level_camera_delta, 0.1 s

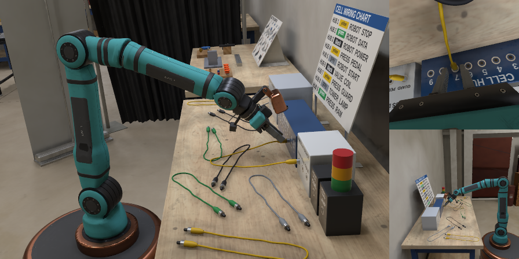R 237 539 1240, 70 71 -3, 3 0 100, 28. Base. Camera 608, -3 37 93, 100 8 0

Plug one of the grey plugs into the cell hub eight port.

R476473473500509499500 B500500500
